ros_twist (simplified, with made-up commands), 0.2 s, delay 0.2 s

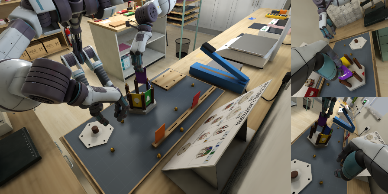R 793 -284 195, 0 0 -100, 16 99 0, 26, tips 21 34 154, 30 81 155, 6 81 154. L 632 0 203, 7 -8 -99, -53 84 -10, 0, tips 22 -46 152, 31 -63 154, 6 -63 154. Base. Camera 1161 -437 610, -57 49 -66, 70 71 -7

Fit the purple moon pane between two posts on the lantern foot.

right_twist: {linear: {x: 0.000, y: 0.000, z: 0.000}, angular: {x: 0.00, y: 0.00, z: 0.00}}
right_gripper: {position: 0.026}
right_thumb: {thumb_x: 0.000, thumb_y: 0.000, thumb_z: 0.000}
right_index: {index_x: 0.000, index_y: 0.000, index_z: 0.000}
right_middle: {middle_x: 0.000, middle_y: 0.000, middle_z: 0.000}
left_twist: {linear: {x: 0.000, y: 0.000, z: -0.023}, angular: {x: 0.00, y: 0.00, z: 0.00}}
left_gripper: {position: 0.000}
left_thumb: {thumb_x: 0.000, thumb_y: 0.000, thumb_z: 0.000}
left_index: {index_x: 0.000, index_y: 0.000, index_z: 0.000}
left_middle: {middle_x: 0.000, middle_y: 0.000, middle_z: 0.000}
cmd_vel: {linear: {x: 0.000, y: 0.000}, angular: {z: 0.00}}
